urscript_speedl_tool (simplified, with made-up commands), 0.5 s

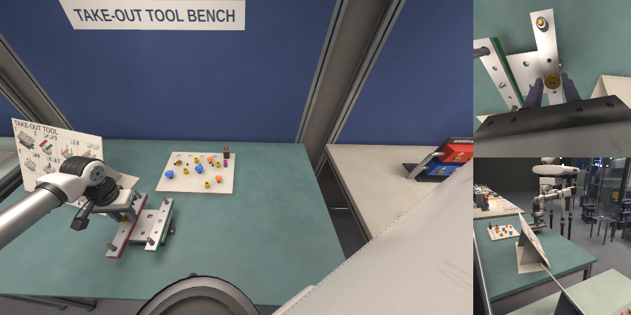R -350 532 271, 0 100 0, -100 0 -5, 36. Base. Camera 627, 0 70 72, 100 0 0

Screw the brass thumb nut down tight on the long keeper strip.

speedl(in_tool([0.000, 0.000, 0.000, 0.00, 0.00, -1.99]), a=5)
rq_move(171)
set_base([0.000, 0.000, 0.000])
